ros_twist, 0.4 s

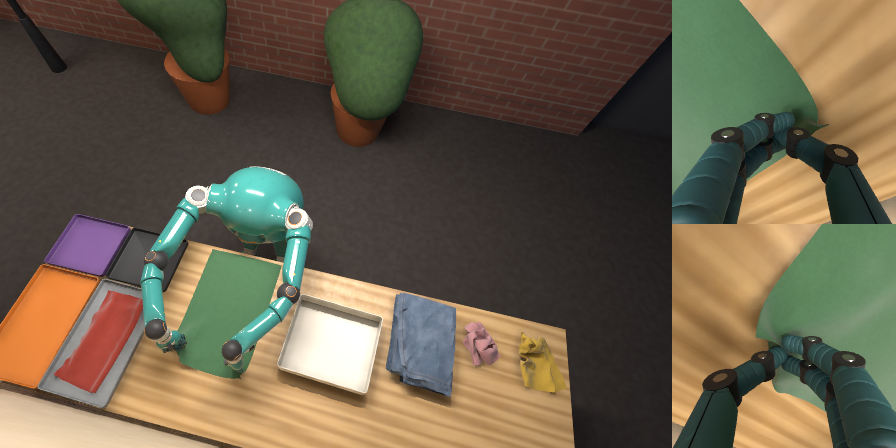R 693 -128 850, 7 6 -100, -71 71 -1, 0, tips 0 -6 145, 12 6 145, -12 4 146. L 699 133 848, 8 -8 -99, 71 70 0, 0, tips 0 -2 142, 12 2 144, -12 0 145. Base. Camera 848 501 2483, -48 -6 -87, -23 97 5

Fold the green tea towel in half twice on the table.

right_twist: {linear: {x: 0.000, y: 0.000, z: 0.000}, angular: {x: 0.00, y: 0.00, z: 0.00}}
right_gripper: {position: 0.000}
right_thumb: {thumb_x: 0.000, thumb_y: 0.000, thumb_z: 0.000}
right_index: {index_x: 0.000, index_y: 0.000, index_z: 0.000}
right_middle: {middle_x: 0.000, middle_y: 0.000, middle_z: 0.000}
left_twist: {linear: {x: 0.002, y: -0.010, z: 0.000}, angular: {x: 0.04, y: 0.02, z: 0.00}}
left_gripper: {position: 0.011}
left_thumb: {thumb_x: 0.000, thumb_y: 0.037, thumb_z: 0.002}
left_index: {index_x: 0.000, index_y: -0.050, index_z: 0.005}
left_middle: {middle_x: 0.000, middle_y: -0.040, middle_z: 0.003}
cmd_vel: {linear: {x: 0.000, y: 0.000}, angular: {z: 0.000}}
